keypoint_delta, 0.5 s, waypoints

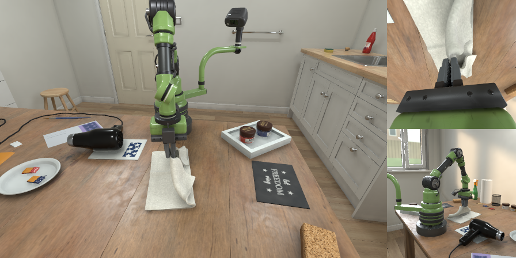R -67 332 466, 1 100 0, 99 -1 10, 4. Camera 424, 0 48 88, 100 0 0

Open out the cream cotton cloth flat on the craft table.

R446566494481499498517499502
